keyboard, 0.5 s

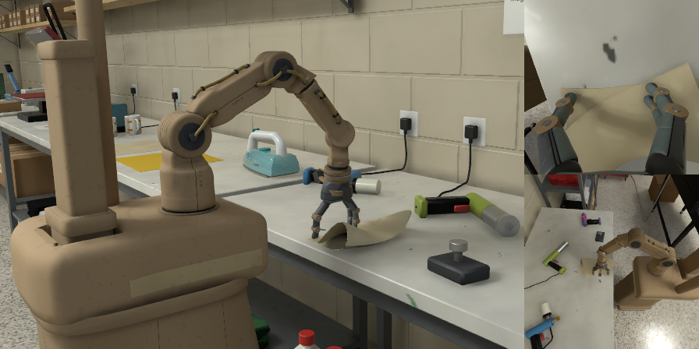R 152 429 1430, -4 98 18, 86 -5 50, 89, tips 0 -54 122, 10 50 124, -10 50 123. Camera 445, -1 20 98, 100 4 0

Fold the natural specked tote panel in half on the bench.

> d6 w4 z15 thumb 0 -9 -1 index 0 10 -1 middle 0 9 -1
